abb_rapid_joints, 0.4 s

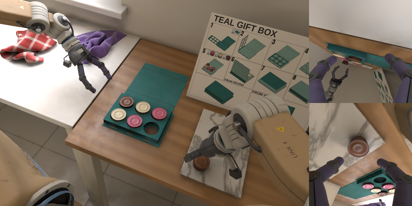R joints 112 57 -117 109 -59 8 -1, 417 -313 74, 18 26 -95, -81 59 0, 64, tips 0 -41 146, 0 40 146. L joints 92 26 -128 63 -8 51 -3, 494 117 43, -7 -78 -63, 94 15 -29, 93, tips 0 55 146, 0 -55 147. Torso joints 443. Base. Camera 17 -355 710, 58 30 -76, 53 -85 6
T_ROB_R: MoveAbsJ [112.4,57.3,-117.0,109.3,-58.6,7.8,-1.4], vmax, fine, tool0;
T_ROB_R: g_MoveTo 64.3;
T_ROB_R: Set_thumb [0.0,-40.9,146.3];
T_ROB_R: Set_index [0.0,40.0,146.4];
T_ROB_L: MoveAbsJ [92.1,26.3,-128.0,62.9,-7.5,50.9,-2.7], vmax, fine, tool0;
T_ROB_L: g_MoveTo 93.2;
T_ROB_L: Set_thumb [0.0,55.2,146.3];
T_ROB_L: Set_index [0.0,-54.6,146.8];
Set_torso [443.4];
Set_base [0.0,0.0,0.0];

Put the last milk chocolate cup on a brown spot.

T_ROB_R: MoveAbsJ [112.4,58.1,-116.8,108.9,-59.3,8.1,-2.6], vmax, fine, tool0;
T_ROB_R: g_MoveTo 65.2;
T_ROB_R: Set_thumb [0.0,-41.7,146.3];
T_ROB_R: Set_index [0.0,41.2,146.5];
T_ROB_L: g_MoveTo 93.8;
T_ROB_L: Set_thumb [0.0,55.9,146.5];
T_ROB_L: Set_index [0.0,-55.0,146.8];
